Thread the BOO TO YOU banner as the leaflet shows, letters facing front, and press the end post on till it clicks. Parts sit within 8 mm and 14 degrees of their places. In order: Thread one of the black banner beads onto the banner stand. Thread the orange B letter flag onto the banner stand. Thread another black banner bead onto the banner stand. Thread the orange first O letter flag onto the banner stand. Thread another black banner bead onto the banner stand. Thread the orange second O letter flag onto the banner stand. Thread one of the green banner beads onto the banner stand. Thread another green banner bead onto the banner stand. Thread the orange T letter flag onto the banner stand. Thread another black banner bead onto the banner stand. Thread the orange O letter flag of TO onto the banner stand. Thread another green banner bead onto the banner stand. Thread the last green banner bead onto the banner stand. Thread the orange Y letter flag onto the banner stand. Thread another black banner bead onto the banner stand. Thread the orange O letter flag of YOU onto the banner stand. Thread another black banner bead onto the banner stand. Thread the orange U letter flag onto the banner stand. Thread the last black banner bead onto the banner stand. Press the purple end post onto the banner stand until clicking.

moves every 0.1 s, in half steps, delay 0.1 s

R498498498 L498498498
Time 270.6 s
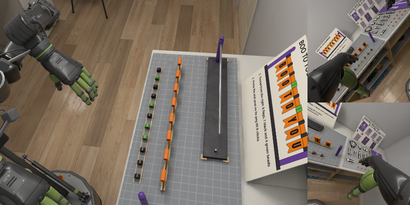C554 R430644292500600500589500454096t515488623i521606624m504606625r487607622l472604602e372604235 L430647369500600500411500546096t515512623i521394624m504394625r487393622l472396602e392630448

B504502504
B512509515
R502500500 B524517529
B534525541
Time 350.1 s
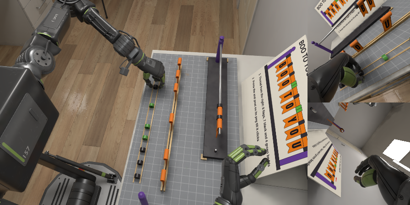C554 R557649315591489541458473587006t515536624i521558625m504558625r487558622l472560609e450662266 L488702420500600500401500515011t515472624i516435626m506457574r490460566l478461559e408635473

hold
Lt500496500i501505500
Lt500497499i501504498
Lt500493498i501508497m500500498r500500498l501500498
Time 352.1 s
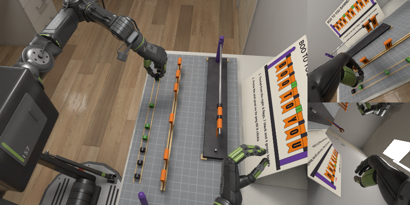C554 R557649315591488541458473587006t515536625i521558625m504558625r487558622l472560609e450662267 L492677411500600500401500515006t515469624i516440626m507455564r490458556l478458551e414641472

L535492417
L533494417
L535492417
L535492417
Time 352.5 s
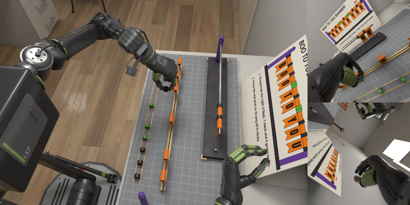C554 R557649315591489541458473587006t515536624i521558625m504558625r487558622l472560609e450662266 L500676393500600500401500515006t515469624i516440626m507455564r490458556l478458551e437655460

L535496417
L535498417
L533496417
L533494417
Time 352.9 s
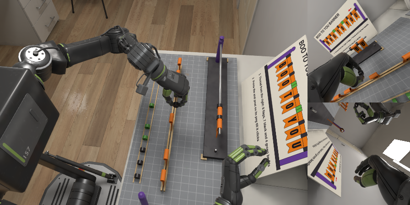C554 R557650315591489541458473587006t515536624i521558625m504558625r487558622l472560609e450662266 L509676375500600500401500515006t515469624i516440626m507455564r490458556l478458551e454660443

L535496415
L537496415e543490424
L539496417
L543494424
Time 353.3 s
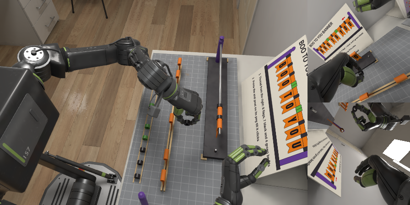C554 R557649315591488541458473587006t515536624i521558625m504558625r487558622l472560609e450662266 L517675356500600500401500515006t515469624i516440626m507455564r490458556l478458551e465660426

L549496434
L554496450
L557498468
L555500484
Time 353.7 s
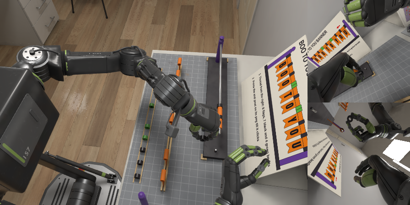C554 R557649315591488541458473587006t515536624i521558625m504558625r487558622l472560609e450662266 L529675343499600500401499515006t515469624i516440626m507455564r490458556l478458551e470656410

L548500494
L536500505
L521498517
L509496518
